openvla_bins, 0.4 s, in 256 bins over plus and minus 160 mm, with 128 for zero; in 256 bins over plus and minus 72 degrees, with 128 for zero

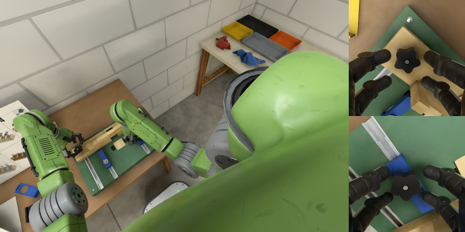R -191 109 789, 0 50 86, -99 10 -6, 37, tips 19 -26 146, 18 27 147, -18 27 147, -18 -26 147. L -479 151 733, 0 50 86, 18 -85 49, 38, tips 18 27 147, 18 -27 147, -18 -27 146, -18 27 147. Base. Camera 818, 0 -50 -86

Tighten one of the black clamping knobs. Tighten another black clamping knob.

128 128 127 128 87 57 75 128 128 128 128 128 128 128 128 128 128 128 128 128 128 128 128 86 56 78 128 128 128 128 128 128 128 128 128 128 128 128 128 128 128
